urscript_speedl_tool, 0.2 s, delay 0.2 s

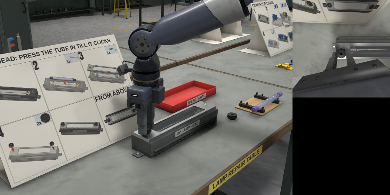R -1 393 779, 0 100 0, 46 0 89, 28. Base. Camera 1316, 0 37 93, 100 0 0

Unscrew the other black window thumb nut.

speedl(in_tool([0.001, 0.001, 0.000, 0.00, 0.00, 0.00]), a=5)
rq_move(164)
set_base([0.000, 0.000, 0.00])
